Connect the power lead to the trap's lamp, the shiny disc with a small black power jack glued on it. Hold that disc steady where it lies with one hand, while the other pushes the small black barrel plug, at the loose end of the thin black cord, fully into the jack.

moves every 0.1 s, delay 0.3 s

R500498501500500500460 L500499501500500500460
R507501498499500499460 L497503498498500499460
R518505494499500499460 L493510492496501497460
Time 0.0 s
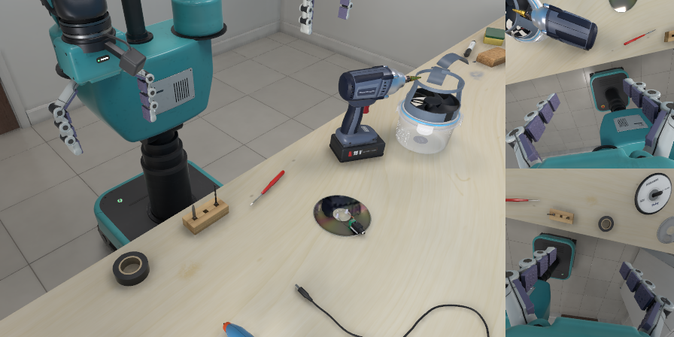C540 R446595382500600500428500431116e405494472 L539584470500600500428500431116e470491546

R531511488498501498460 L488519485494502495500
R543515484497501497460 L486527478491503493460
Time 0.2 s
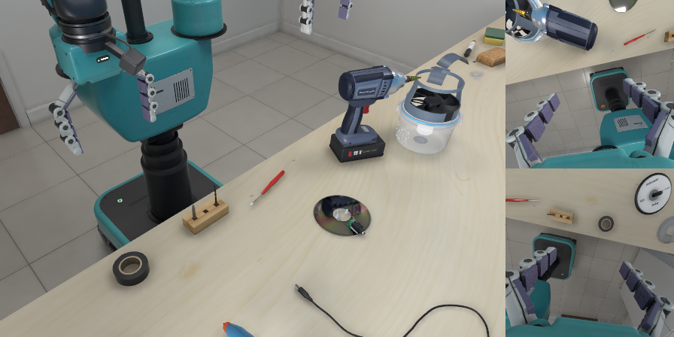C540 R446595382500600500428500431111e405494472 L540584470500600500428500431116e470491546

R550518481496501496468 L485531474490504492460
R553519480495501496500 L486532472489504492460
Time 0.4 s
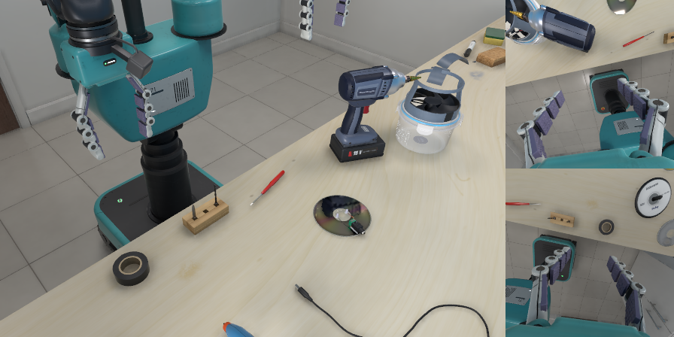C540 R448596381501600499428500431077e406494471 L539585469501600498428500431103e470491546

R553519480495501496500 L487532471489504492460
R553520480495501496500 L489532470488504492460
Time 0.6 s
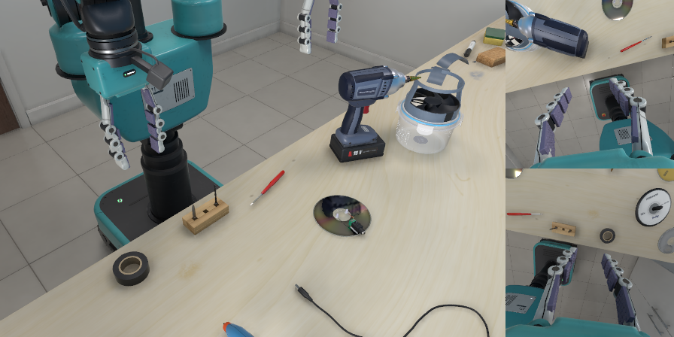C540 R458600377503600497427500431040e409496467 L536592464507599492426500433076e469491546

R552520480496502496500 L492532469488504492468
R551521480496502496500 L494532469488504492500
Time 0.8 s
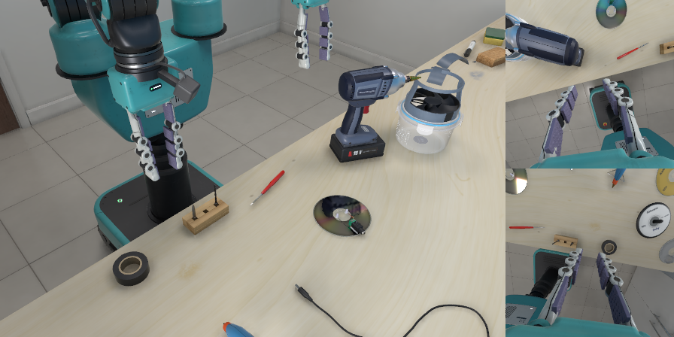C540 R467603373505600495427500432030e414499462 L533598459512598485424499435041e469491545

R551523480495501496500 L496531468489504492500
R551524480495501495500 L498531467489504492500
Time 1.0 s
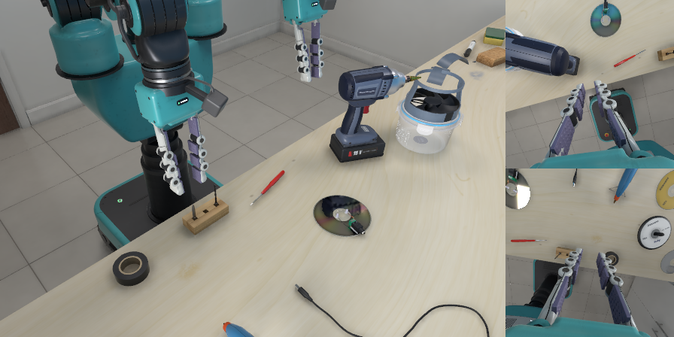C540 R475606370506600492427499432030e419503458 L532603454515597480423499436021e470492542

R550526481495501495500 L500530466489504492500
R549528481495501495500 L502529466489504492500
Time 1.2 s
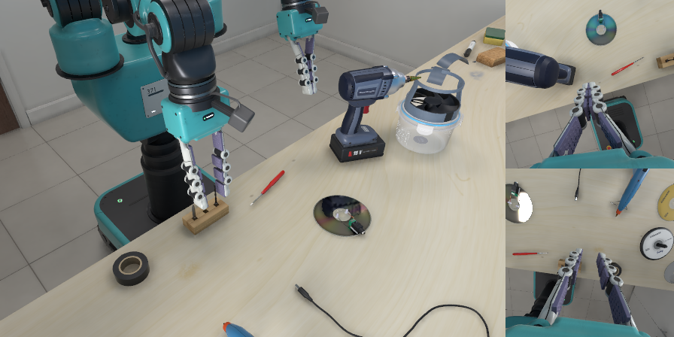C540 R486611365509599490425500433030e424507453 L530610447520593471421498439000e472493538

R547531482495501496500 L504529466489504491500
R544534483495501496500 L506528465489504491500
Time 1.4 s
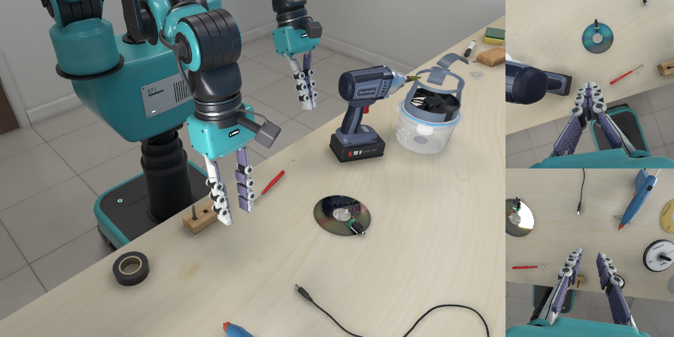C540 R493615363510599487425499433030e429512449 L530615442523591466420498440000e474495532

R540539485496501496500 L507525468490503492500
R534544487496501496500 L507520473491503494500
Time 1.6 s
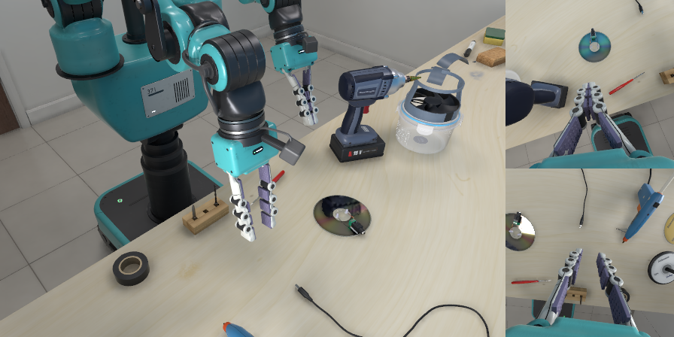C540 R504622358514598484425500434030e434518446 L531622434528586457418499443000e477498526

R525543491496501496500 L505514480493502496500
R514536495496501497500 L505510486495502497500
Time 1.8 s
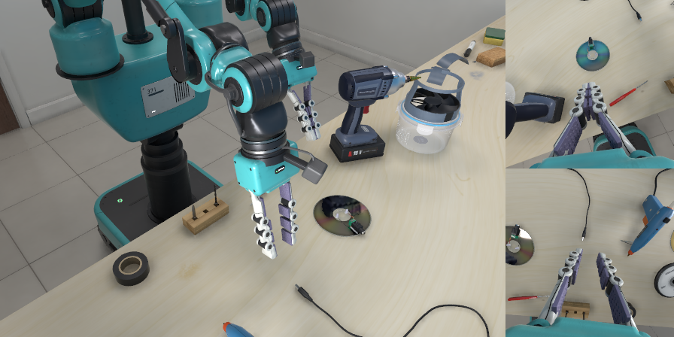C540 R512629355515597481424499435030e439525443 L532627428532581451417500445000e480502518

R506523498 L503505492497501498500
R501511500
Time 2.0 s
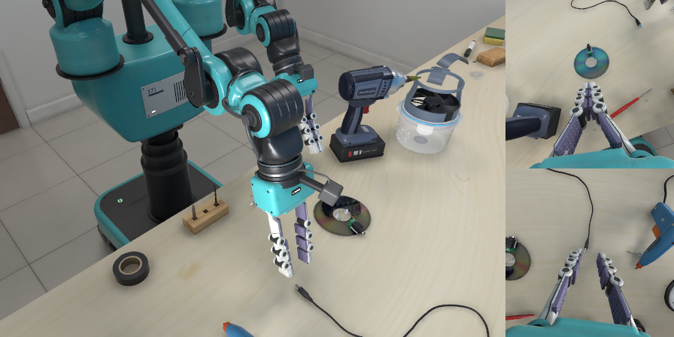C540 R517635353517597480424500435030e443533440 L533631424534578447416500446000e483507512

R500502501499500499500 L500499499
hold
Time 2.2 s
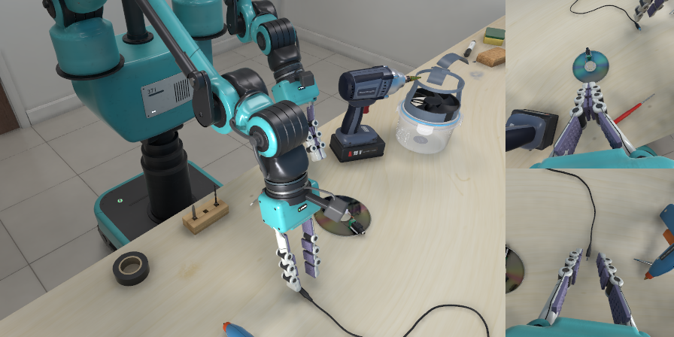C540 R521644352519596477423500436030e446538438 L534633420535575444415500447000e484510509

hold
L500499501
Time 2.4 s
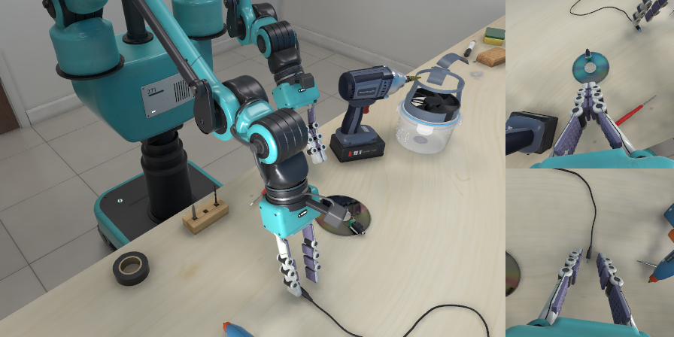C540 R521646351519595477423500436030e446540438 L534634420535574443415500447000e485511508

hold
hold
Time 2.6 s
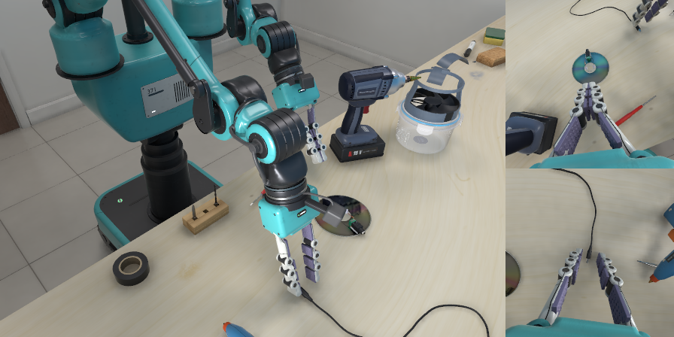C540 R521646351520595476423500436030e446540438 L534634419535574443415500447000e485511508

R499497501 L500497502
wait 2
R500497501
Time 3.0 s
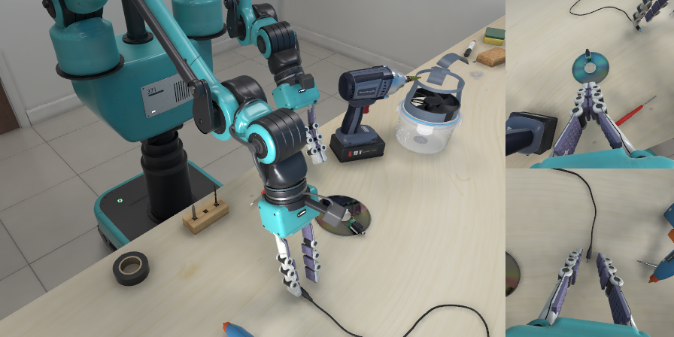C540 R521646351520595476423500436030e446539438 L534634419535575443415500447000e485511508

hold
hold
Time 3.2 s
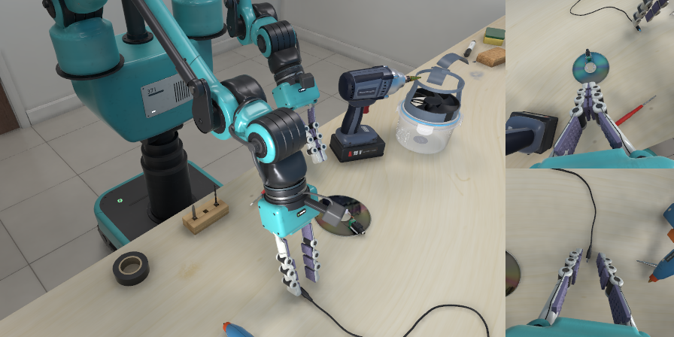C540 R521645351520595476423500436030e446539438 L534634420535575443415500447000e485511508

hold
R500501501500501500500
R501503500
R502504499500501500500
R502504499500501500500
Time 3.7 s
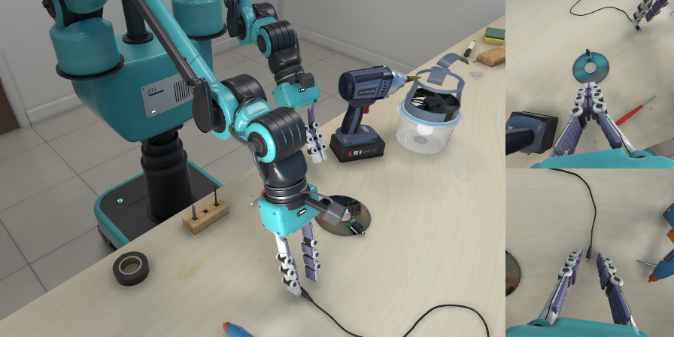C540 R521645351520595476423500436030e446539438 L534634420535575443415500447000e485511508

R502504499
R501505499500501500500
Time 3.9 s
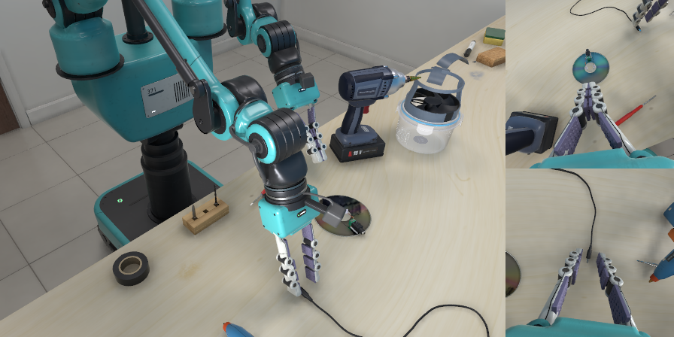C540 R521646351520595476423500436030e446540438 L534633420535575443415500447000e485511508

R501505499
R501505499
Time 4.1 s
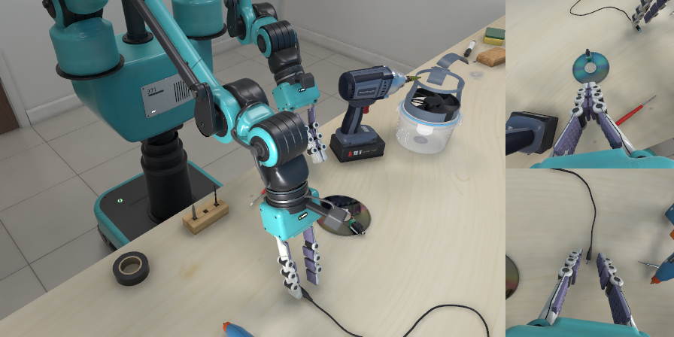C540 R522647351519595476422500437030e447541437 L534634420535575443415500447000e485511508

R501504500
R501504500
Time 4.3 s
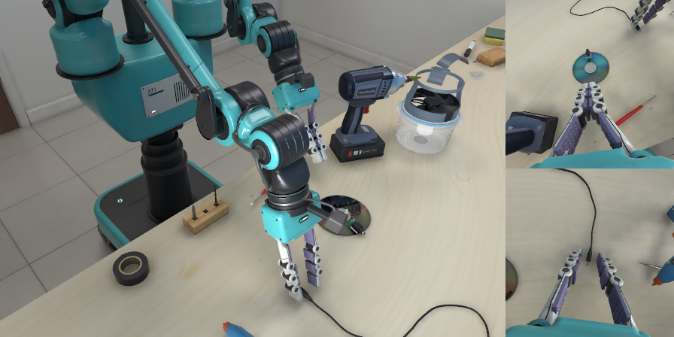C540 R522648351519595476422500437030e447542437 L534634420535575443415500447000e485511508

R501504500
R500504500
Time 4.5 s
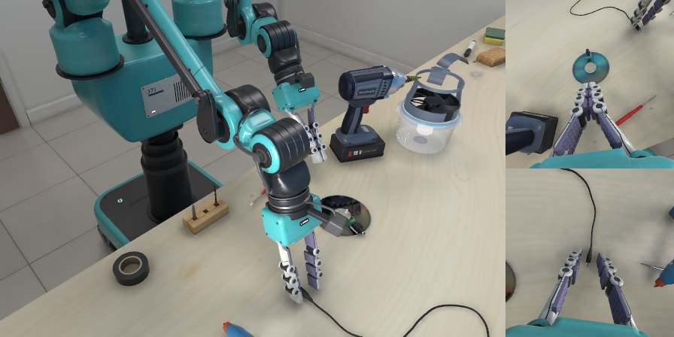C540 R522649350519595476422500437030e448543437 L534634420535575443415500447000e485511508

R500504501
R500498501
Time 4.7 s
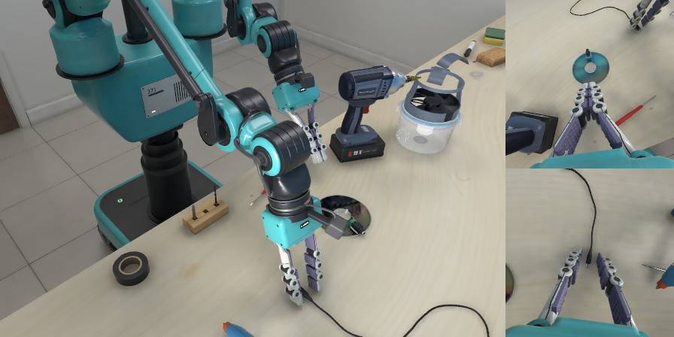C540 R522651350519595476422500437030e448544436 L534634420535575443415500447000e485511508

hold
hold
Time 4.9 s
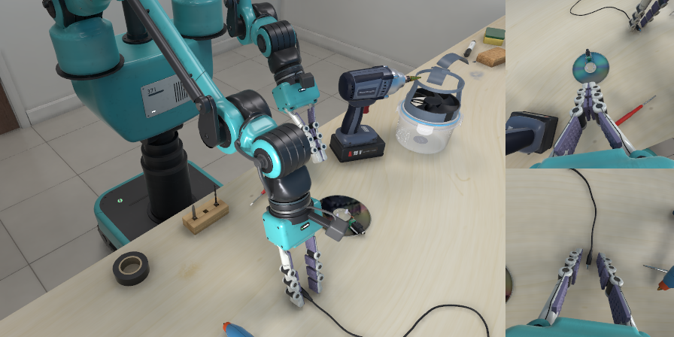C540 R523651350519595476422500438030e448545436 L534633420535575443415500447000e485511508

hold
hold
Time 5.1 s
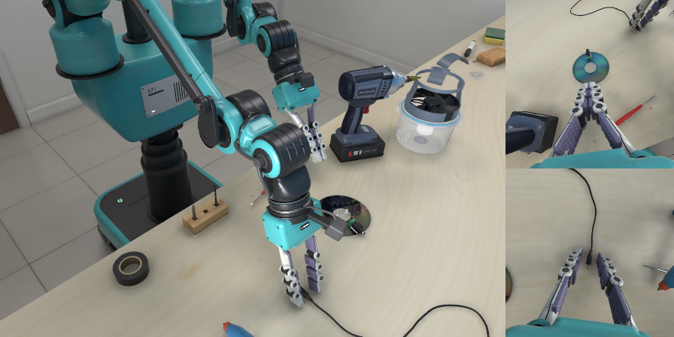C540 R523651350519595476422500438030e448545436 L534633420535574443415500447000e485511508

hold
R499498501500500500470
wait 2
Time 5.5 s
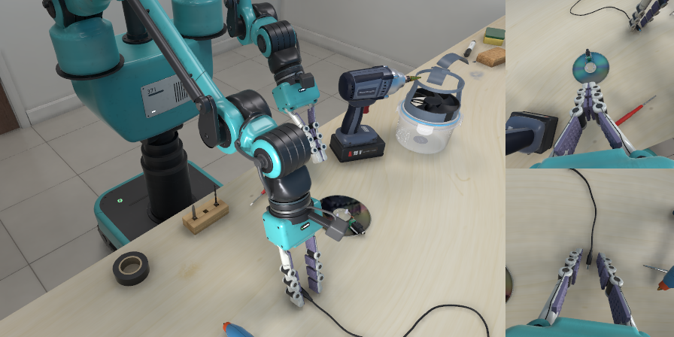C540 R523651350519595476422500437030e448545436 L534634420535575443415500447000e485511508

hold
hold
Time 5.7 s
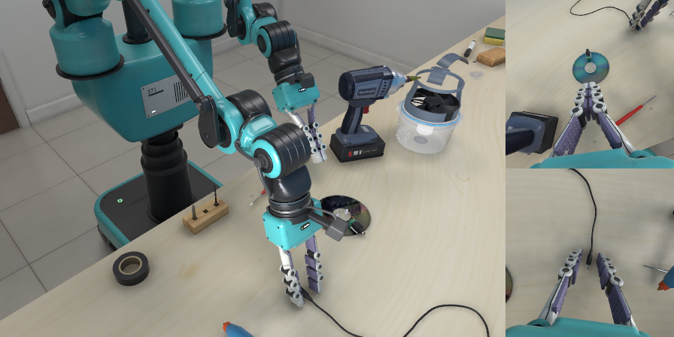C540 R523651350519595476422500437030e448545436 L534634420535575443415500447000e485511508

hold
hold
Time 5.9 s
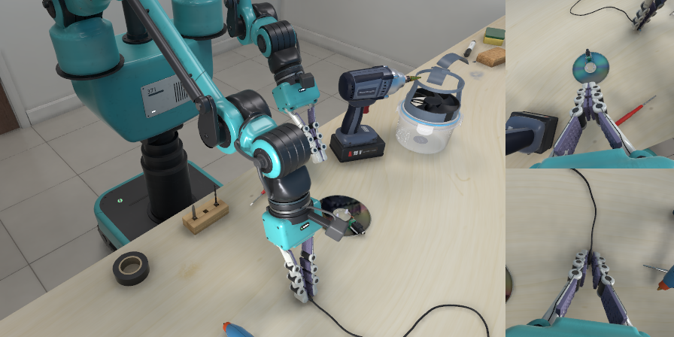C540 R522651350519595476422500437009e448545436 L534634420535575443415500447000e485511508

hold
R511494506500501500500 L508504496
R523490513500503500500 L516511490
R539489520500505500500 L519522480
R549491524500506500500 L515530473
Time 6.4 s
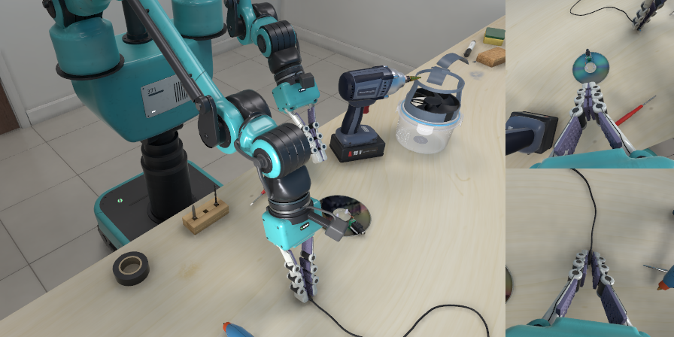C540 R522651350519595476422500437008e448545436 L534634420535575443415500447000e485511508

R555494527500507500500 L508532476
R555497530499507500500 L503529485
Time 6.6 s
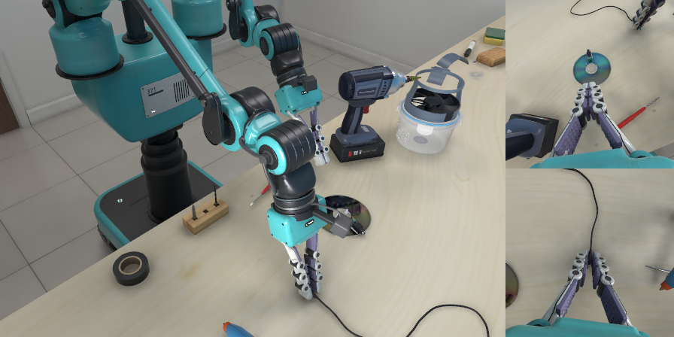C540 R526650352519595476421500439009e449545437 L537635418535575443415500447000e486513507

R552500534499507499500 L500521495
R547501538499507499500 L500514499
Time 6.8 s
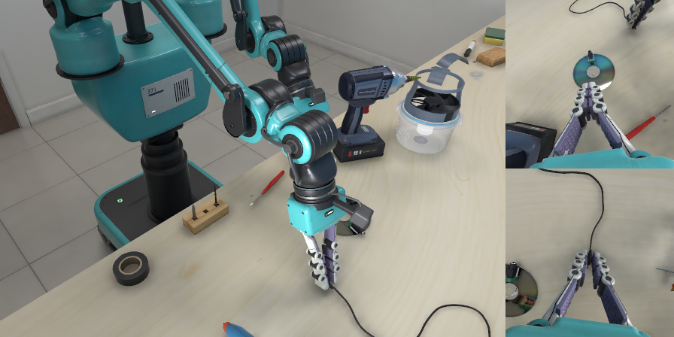C540 R532649355518595476419500441010e453548440 L540639415535575443415500447000e489518502

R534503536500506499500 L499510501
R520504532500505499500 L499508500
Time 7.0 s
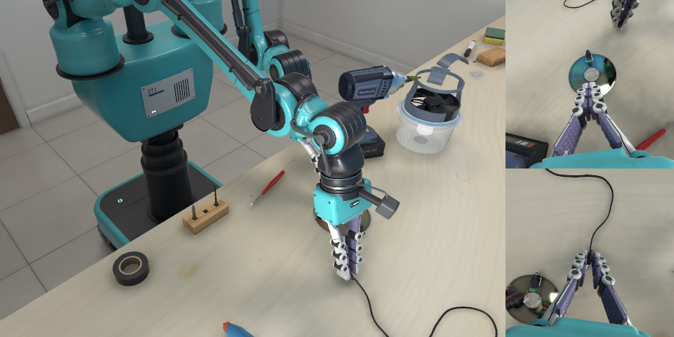C540 R544648360516596475416500445010e458553442 L541647410535575443415500447000e491523498

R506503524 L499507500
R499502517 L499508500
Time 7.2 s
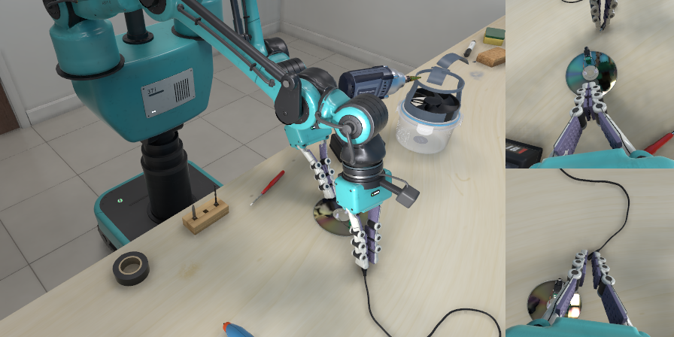C540 R553648367515595474414500449010e462558446 L541650409535574443415500447000e492526496

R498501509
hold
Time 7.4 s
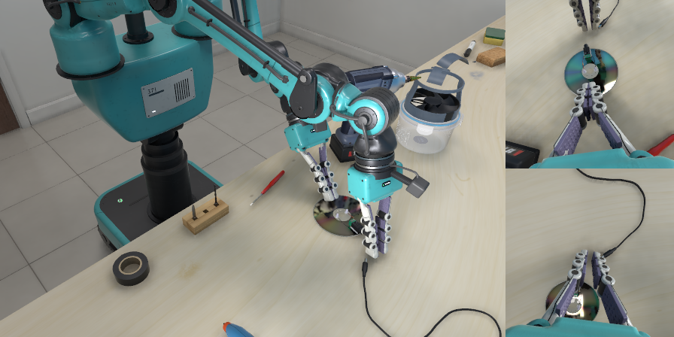C540 R558650373515595473412500452010e465559449 L541651409535574443415500447000e492527495

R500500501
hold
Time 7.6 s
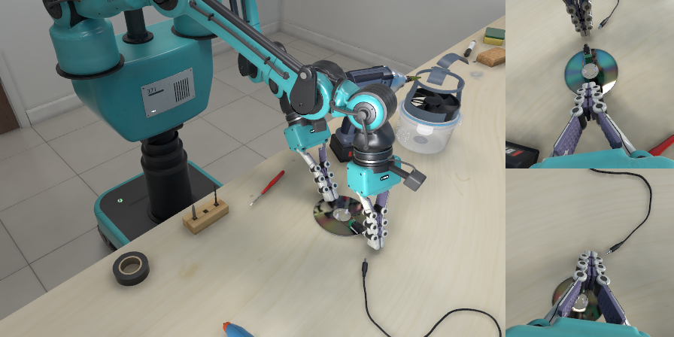C540 R558650377515595473412500453000e465556450 L541652409536574442415500447000e492528495

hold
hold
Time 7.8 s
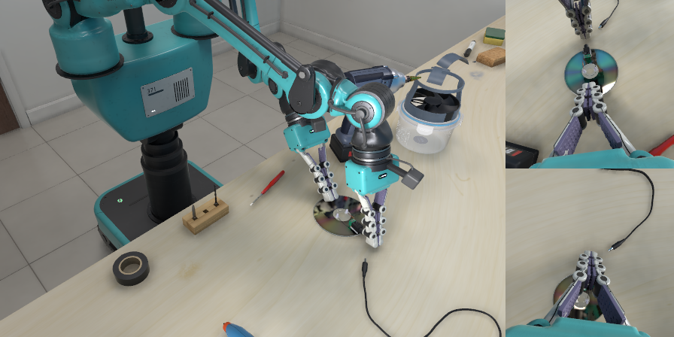C540 R558650378515595473412500453000e465556450 L541652409536573442415500447000e492528495

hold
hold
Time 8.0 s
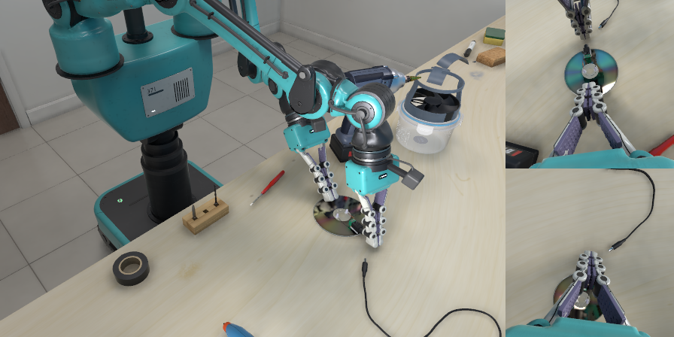C540 R558650378515595473412500453000e465556450 L541652409536573442415500447000e492528495

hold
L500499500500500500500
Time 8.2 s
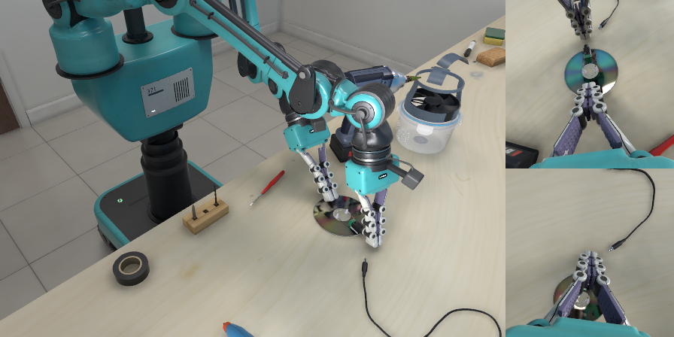C540 R558650378515595473412500453000e465556450 L541652409536573442415500447000e492528495

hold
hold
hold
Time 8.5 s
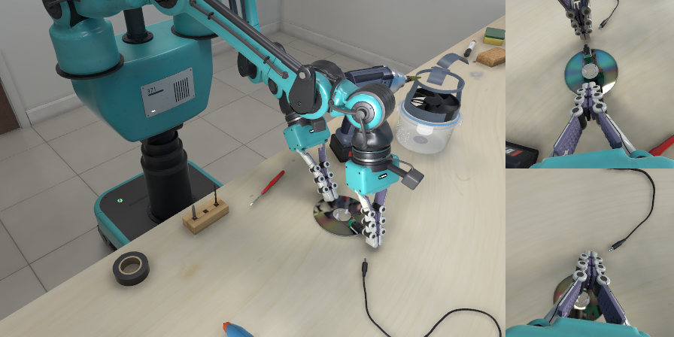C540 R558650378515595473412500453000e465556450 L541652409536573442415500447000e492528495

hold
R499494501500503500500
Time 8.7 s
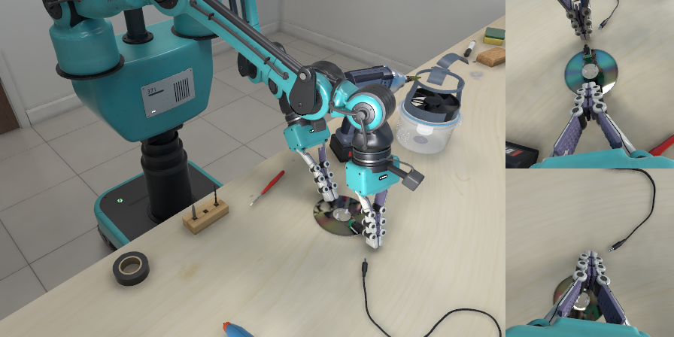C540 R558651377515595473412500453000e465556450 L541652409536573442415500447000e492528495

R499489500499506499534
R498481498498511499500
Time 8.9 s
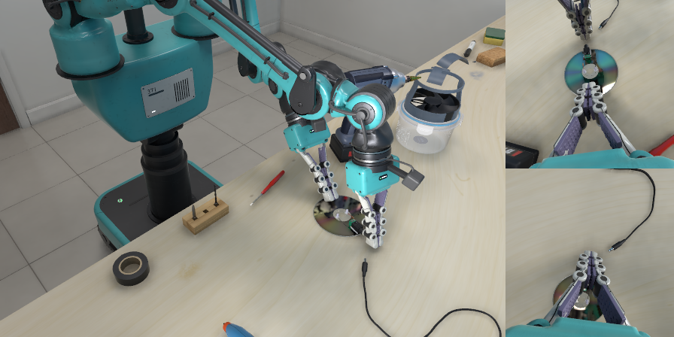C540 R558650377515595473412500453000e465556450 L541652409536573442415500447000e492528495

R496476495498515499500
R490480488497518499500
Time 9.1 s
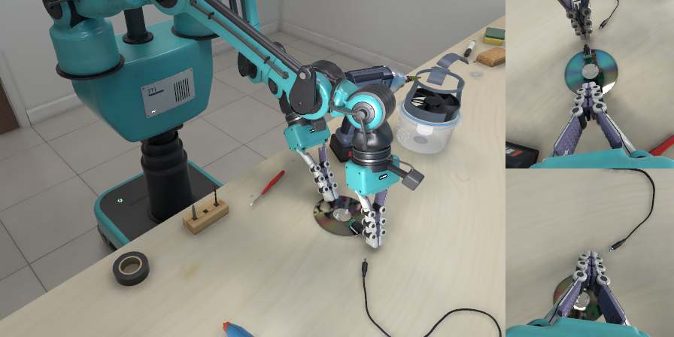C540 R558650377514595473411500454000e465555450 L541651409536573442415500447000e492528495

R485489481497519498500
R481497475497519498500
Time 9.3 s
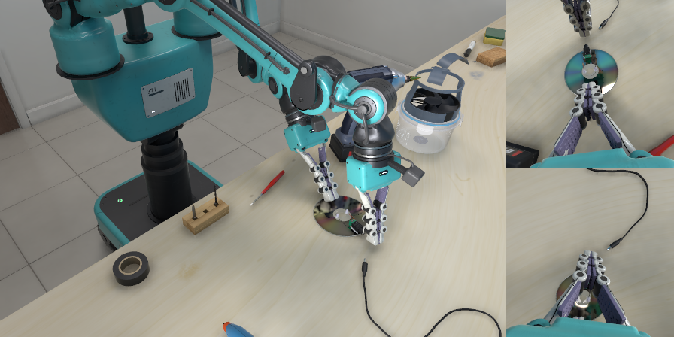C540 R558647377514595471409501459000e465554451 L541651409536573442415500447000e492528495

R482501475497518498500
R486505481498516499500
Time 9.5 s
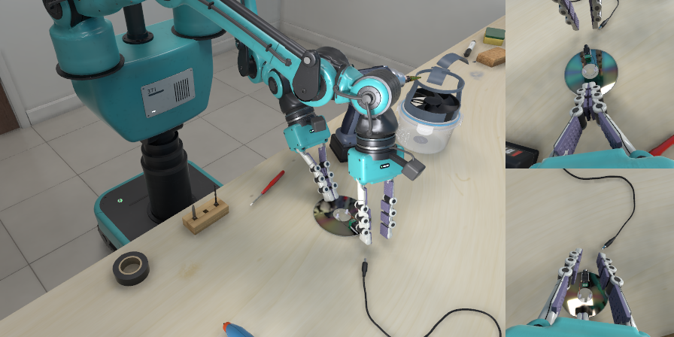C540 R557643376511594469405501469034e465552451 L541651409536573442415500447000e492528495

R490507488498512499500
R494505494
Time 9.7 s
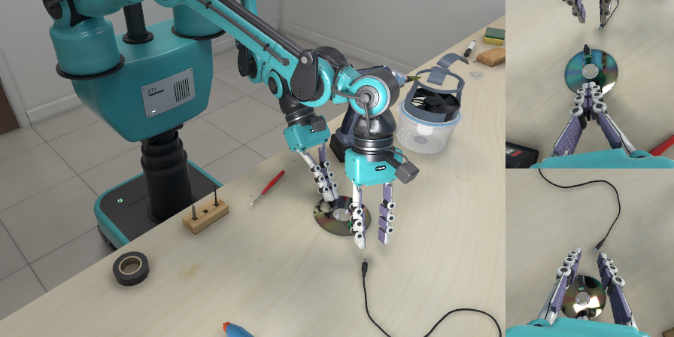C540 R553643371508594466402502481034e464552450 L541651409536573442415500447000e492528495

R497501498499503500500
R499499500
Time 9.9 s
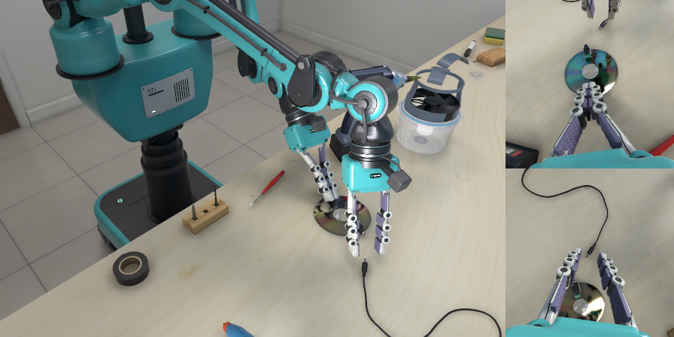C540 R551644367505593464400502491034e464554449 L541651409536573442415500447000e492528495

hold
hold
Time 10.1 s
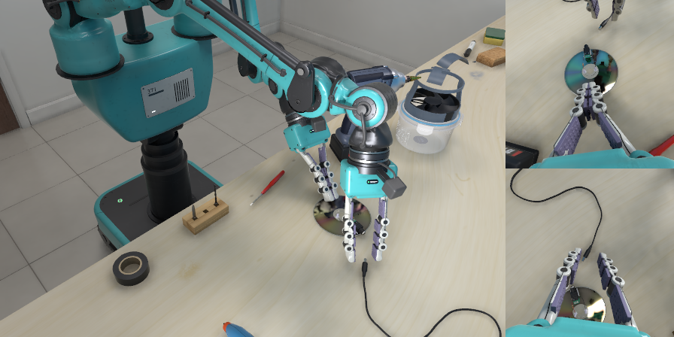C540 R549645366504593463400503497034e464556448 L541651409536573442415500447000e492528495

hold
hold
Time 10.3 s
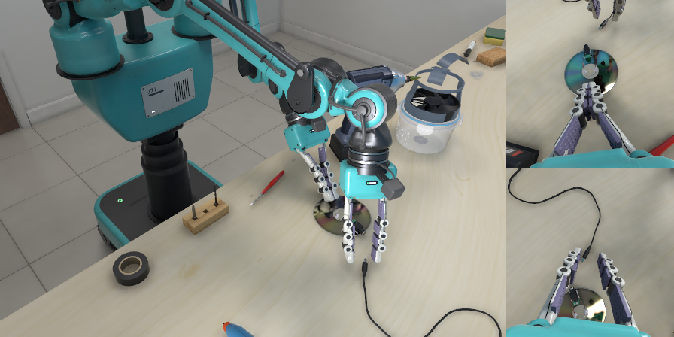C540 R549645365503593463400503498034e464556448 L541651409536573442415500447000e492528495

R499498501
hold
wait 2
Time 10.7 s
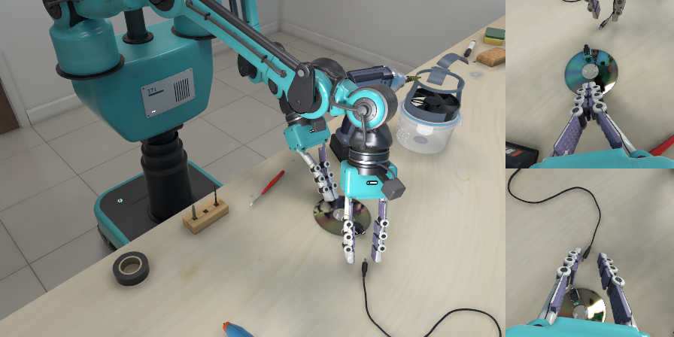C540 R549645366503593463400502498034e464556448 L541651409536573442415500447000e492528495

R500499501
R500502500
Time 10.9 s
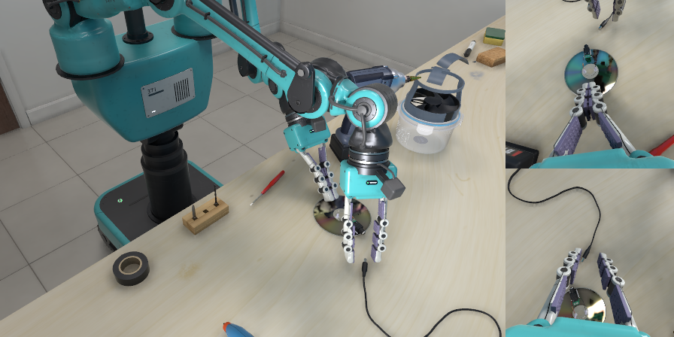C540 R549645366503593463400502498034e464556448 L541651409536573442415500447000e492528495

R500504499
R499505499
R499505499
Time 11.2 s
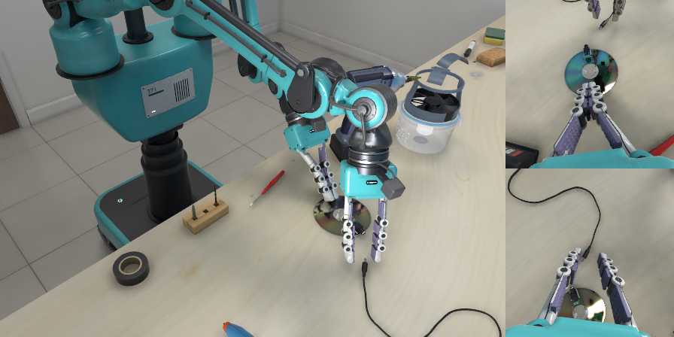C540 R549645366503593463400502498034e464556448 L541651409536573442415500447000e492528495

R499505499
R500505498
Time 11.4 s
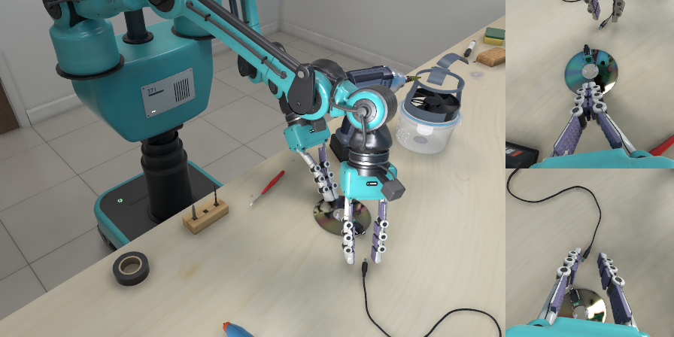C540 R549646366503593463400502498034e464557448 L541651409536573442415500447000e492528495

R500504498
R500504498
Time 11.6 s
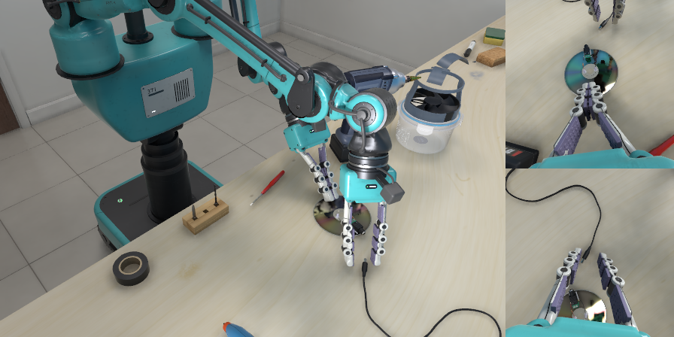C540 R549648365503593463400502498034e464558448 L541651409536573442415500447000e492528495

R499504499
R499504499
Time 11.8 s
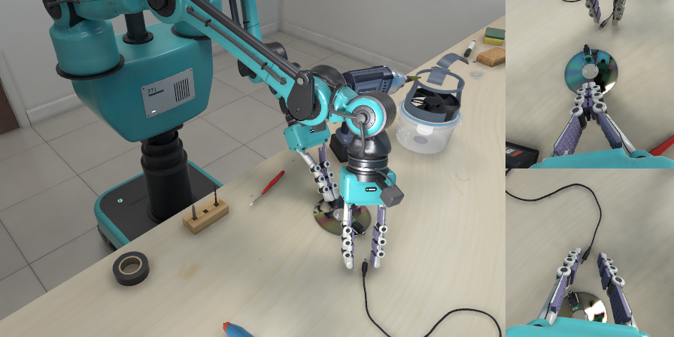C540 R549649365503593463400502498034e464559448 L541651409536573442415500447000e492528495

R499505500
R500505500
